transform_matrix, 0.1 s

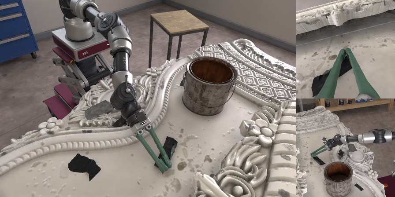R 943 -235 760, 88 -8 -47, -8 -100 1, 0. Camera 1153 -535 1370, -52 52 -67, 69 73 3
matrix: 0.467 -0.081 0.881 0.943 -0.027 -0.997 -0.078 -0.235 0.884 0.012 -0.467 0.760; gripper: 0.000

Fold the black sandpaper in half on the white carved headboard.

matrix: 0.465 -0.081 0.881 0.944 -0.027 -0.997 -0.078 -0.235 0.885 0.013 -0.466 0.755
